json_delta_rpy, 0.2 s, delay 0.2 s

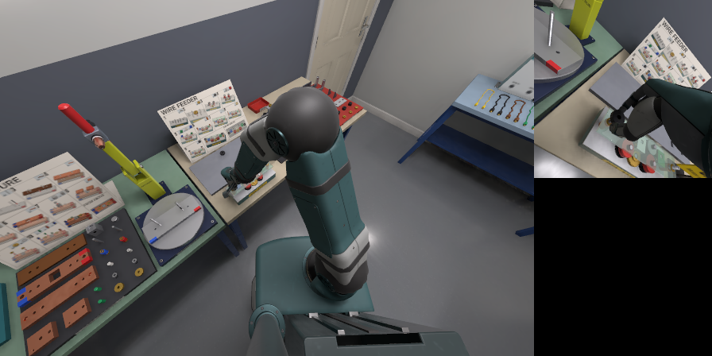R 416 317 119, -2 0 -100, 78 63 -1, 13, tips 16 27 124, 16 66 125, 6 45 62. Base. Head -2 57. Camera 10 171 804, 54 -1 -84, -3 -100 0

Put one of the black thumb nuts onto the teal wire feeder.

{"arm": {"position": {"x": 0.1, "y": 0.5, "z": -5.9}, "grip": 0.00}}
